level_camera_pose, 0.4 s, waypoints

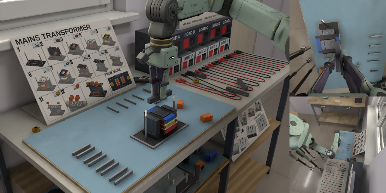R 46 386 816, 0 100 0, -67 0 74, 11. Base. Camera 512, 0 44 90, 100 0 0
R512596454500600500433500574011 B500500500

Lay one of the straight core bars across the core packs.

R509600447500600500426500567000
